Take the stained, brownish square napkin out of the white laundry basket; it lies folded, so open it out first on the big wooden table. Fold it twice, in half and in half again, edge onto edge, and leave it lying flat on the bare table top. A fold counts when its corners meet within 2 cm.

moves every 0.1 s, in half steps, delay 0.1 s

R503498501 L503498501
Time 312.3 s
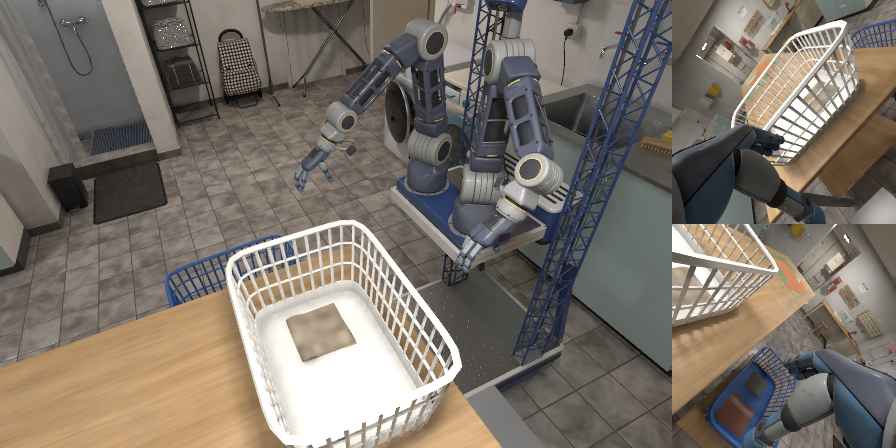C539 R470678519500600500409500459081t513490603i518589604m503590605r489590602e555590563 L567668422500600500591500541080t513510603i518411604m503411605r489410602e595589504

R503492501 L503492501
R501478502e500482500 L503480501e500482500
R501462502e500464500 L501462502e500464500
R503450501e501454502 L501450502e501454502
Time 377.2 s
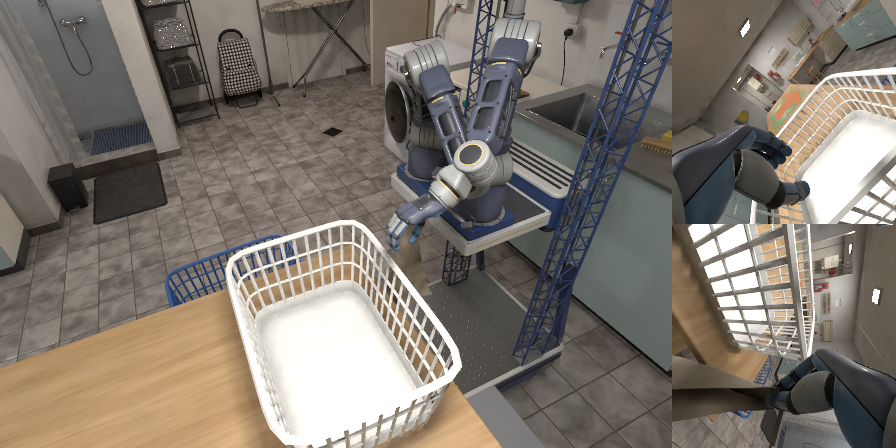C539 R534683470475585547406491467000t512531606i514541605m502539606r489538602e549593518 L523650418474596489589528536036t513485604i518437605m503437605r490436602e592575494

hold
hold
hold
hold
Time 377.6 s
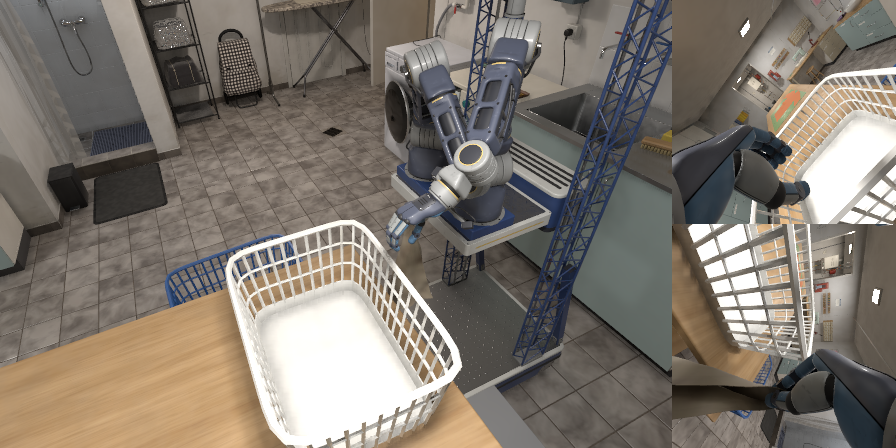C539 R534683470475585547406491467000t512531606i514541605m502539606r489538602e549593518 L523650418474596489589528536036t513485604i518437605m503437605r490436602e592575494

hold
hold
hold
hold
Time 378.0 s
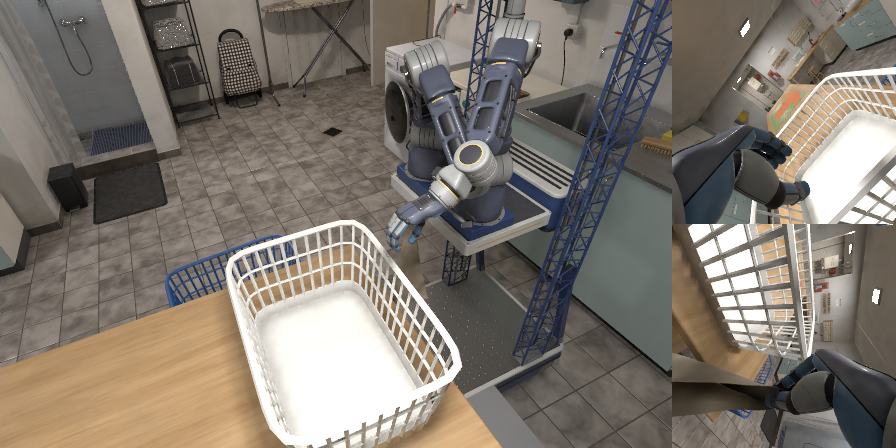C539 R534683470475585547406491467000t512531606i514541605m502539606r489538602e549593518 L523650418474596489589528536036t513485604i518437605m503437605r490436602e592575494

hold
hold
hold
hold
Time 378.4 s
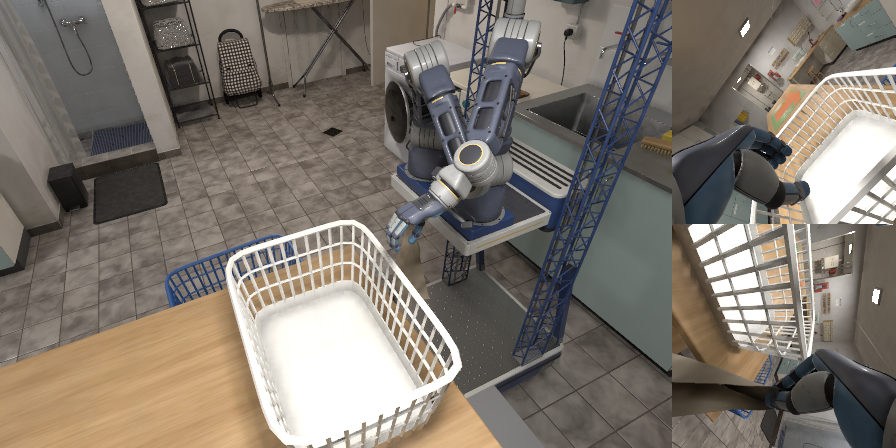C539 R534683470475585547406491467000t512531606i514541605m502539606r489538602e549593518 L523650418474596489589528536036t513485604i518437605m503437605r490436602e592575494

hold
hold
hold
hold
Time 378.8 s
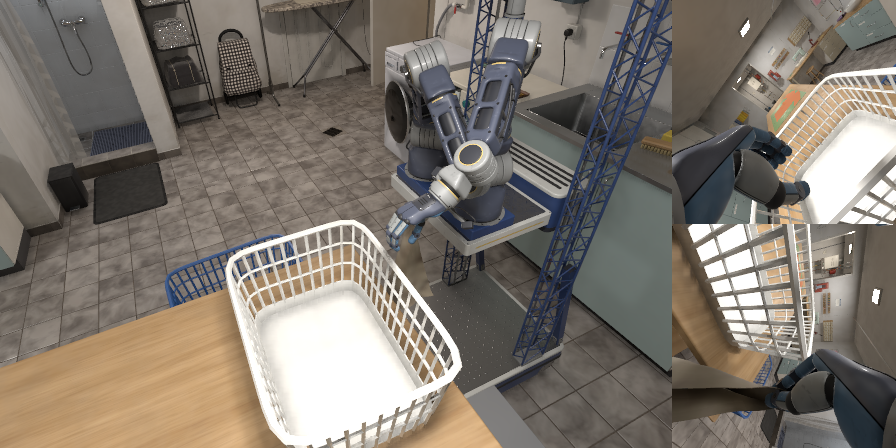C539 R534683470475585547406491467000t512531606i514541605m502539606r489538602e549593518 L523650418474596489589528536036t513485604i518437605m503437605r490436602e592575494

hold
hold
hold
hold
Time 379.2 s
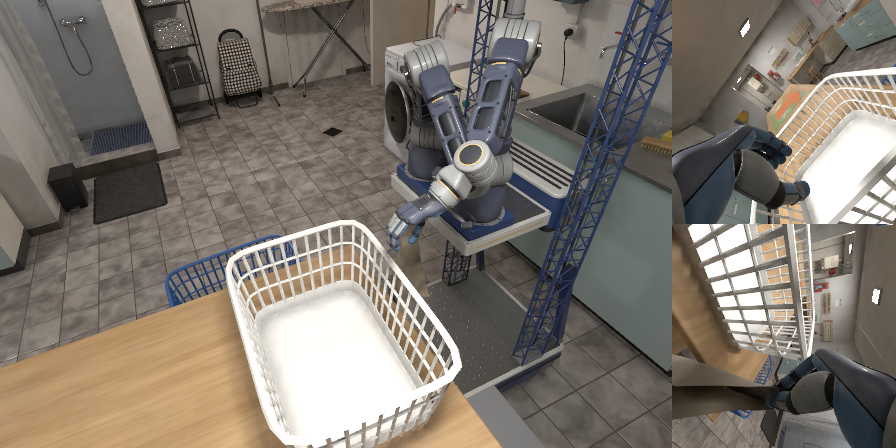C539 R534683470475585547406491467000t512531606i514541605m502539606r489538602e549593518 L523650418474596489589528536036t513485604i518437605m503437605r490436602e592575494

hold
hold
hold
hold
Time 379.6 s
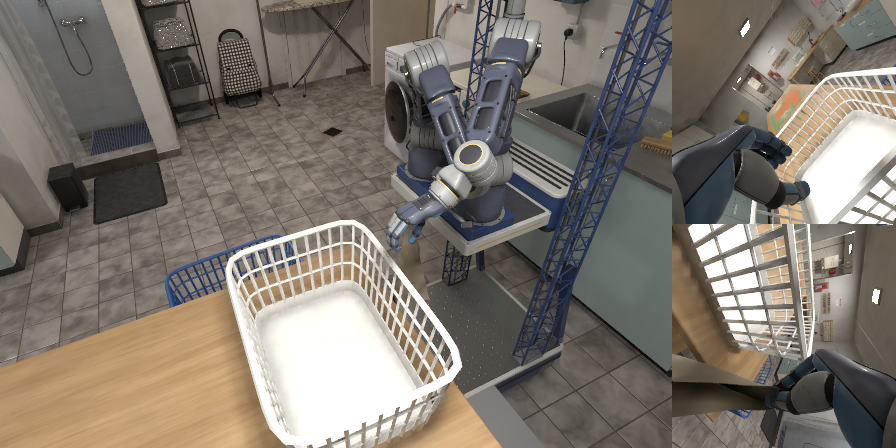C539 R534683470475585547406491467000t512531606i514541605m502539606r489538602e549593518 L523650418474596489589528536036t513485604i518437605m503437605r490436602e592575494

hold
hold
hold
hold
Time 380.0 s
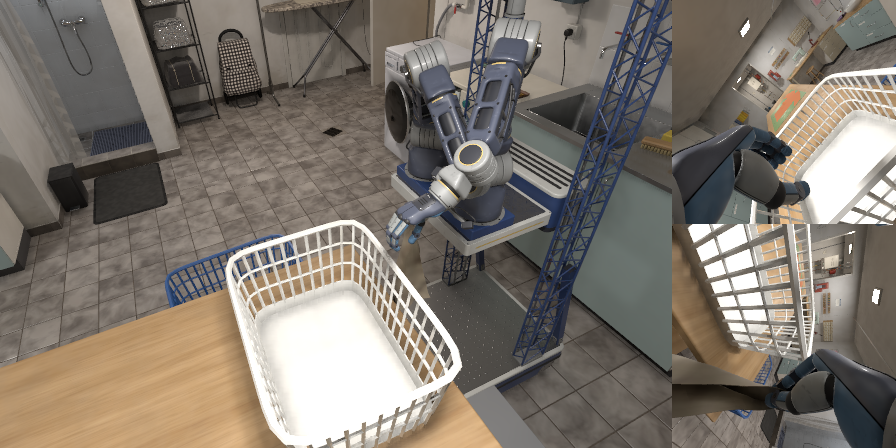C539 R534683470475585547406491467000t512531606i514541605m502539606r489538602e549593518 L523650418474596489589528536036t513485604i518437605m503437605r490436602e592575494

hold
hold
hold
hold
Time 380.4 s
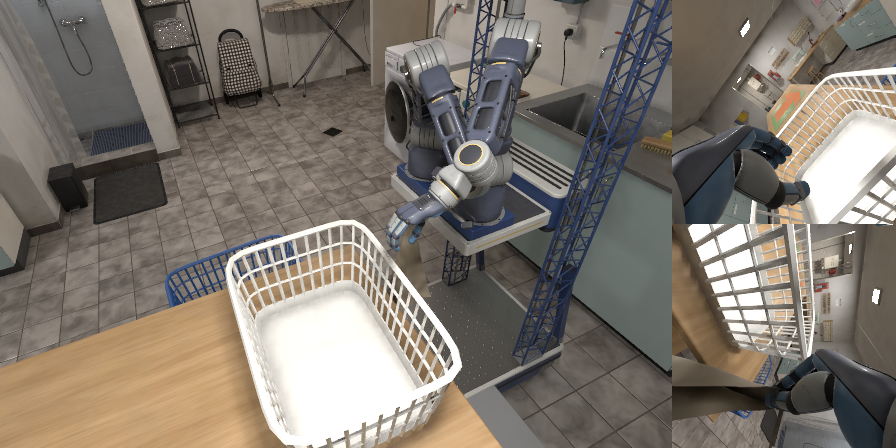C539 R534683470475585547406491467000t512531606i514541605m502539606r489538602e549593518 L523650418474596489589528536036t513485604i518437605m503437605r490436602e592575494

hold
hold
hold
hold
hold
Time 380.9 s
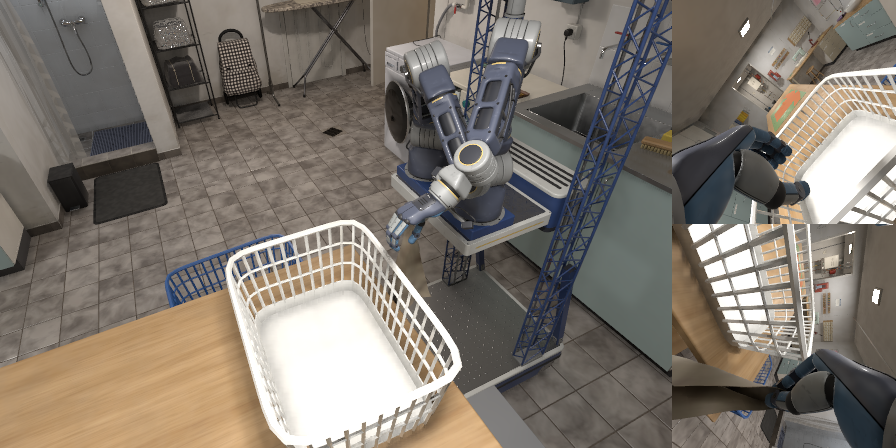C539 R534683470475585547406491467000t512531606i514541605m502539606r489538602e549593518 L523650418474596489589528536036t513485604i518437605m503437605r490436602e592575494

hold
hold
hold
hold
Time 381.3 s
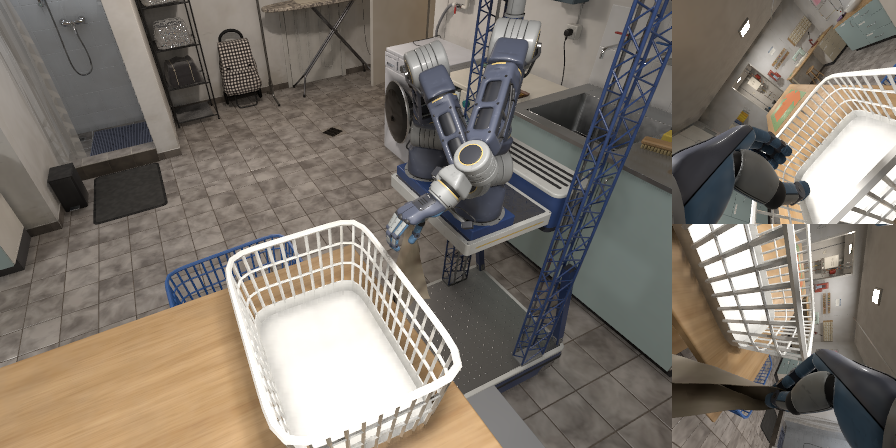C539 R534683470475585547406491467000t512531606i514541605m502539606r489538602e549593518 L523650418474596489589528536036t513485604i518437605m503437605r490436602e592575494

hold
R498488508500502500500 L503494501504500502500t500504500i500496500m500496500r500496500
R493474516500504500500 L502492499508500502500
R489460525500506500500 L500492500512500504500
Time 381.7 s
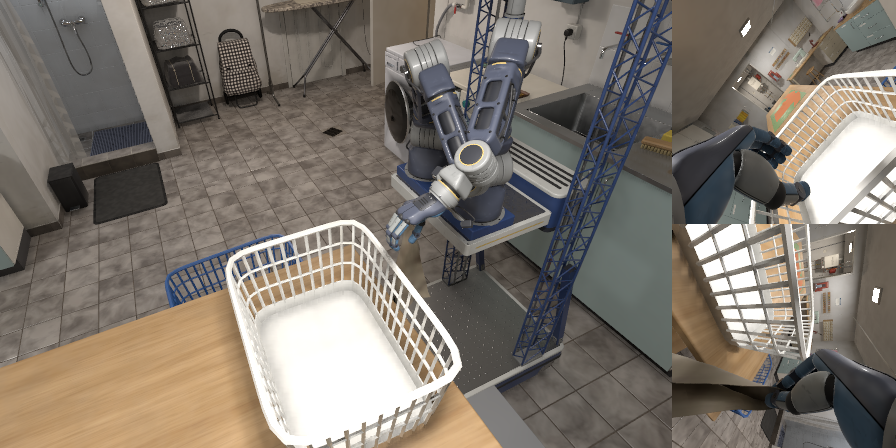C539 R533681470476585547406491468000t512531606i514541605m502539606r489538602e549592519 L523650418474596491589528537039t513487604i518435605m503435605r490434602e592575494

R486450532500510500500 L499492503518500506500
R481436537500512500500e500470549 L502490503520500506500
R474424542500514500500 L500490504524500509500
R470416544502516499500 L497492507530500510500
